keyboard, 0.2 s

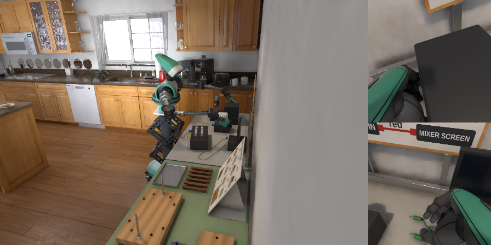R 325 780 1760, 19 85 50, 93 0 -36, 17, tips 15 31 124, 21 63 126, 4 63 125, -12 63 122, -28 65 109. L 456 789 2177, -17 94 -28, -98 -14 15, 27, tips 7 -17 124, 14 -76 125, 6 -43 74, -10 -40 66, -22 -40 59. Base. Camera 899, -1 38 92, 100 3 0

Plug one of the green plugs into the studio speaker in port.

L> a2 f1 s6 q2 thumb 4 0 0 index 0 -1 0 B 0 0 -0.1
